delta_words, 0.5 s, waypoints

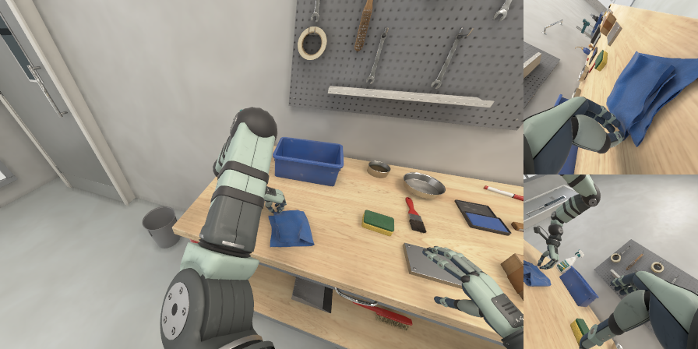R 357 419 204, -20 65 74, -18 -76 62, 81, tips 13 -10 103, 18 89 104, 3 90 105, -11 90 102. L 51 556 515, 8 98 16, -99 9 -9, 7, tips 13 -29 104, 18 -48 105, 3 -50 105, -10 -44 102. Camera 583, 0 60 80, 100 0 0

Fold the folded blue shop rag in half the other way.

R near 1 tipaway 0 L right 3 up 26 near 56 tipnear 5 cw 5 tipleft 1 open 38t500519500i500481500m500482501r500476500
